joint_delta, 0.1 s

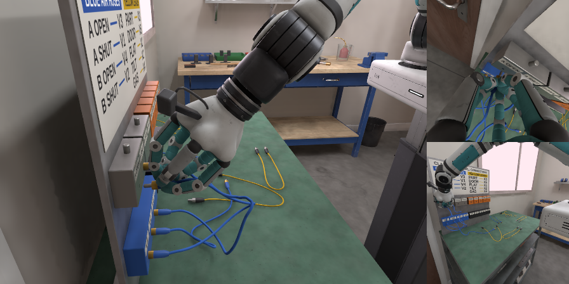R joints -40 53 69 132 -32 0, 737 444 282, 65 4 -76, -17 -97 -20, 3, tips 0 -9 143, 8 -3 142, 3 6 142, -4 13 145, -10 -8 145. Torso joints 850. Base. Camera 662 797 520, 0 -90 -45, -100 -1 1

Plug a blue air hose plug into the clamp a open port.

R501506491497500502513t500518487i474509478m485478478r516471474l530516474 B500500500
